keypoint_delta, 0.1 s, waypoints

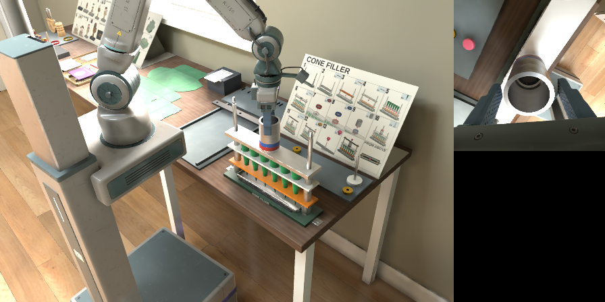R 76 575 931, 1 100 0, -19 0 -98, 71. Base. Camera 832, -4 58 81, 100 7 0

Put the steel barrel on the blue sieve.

R499500500501500496503500504 B500500500
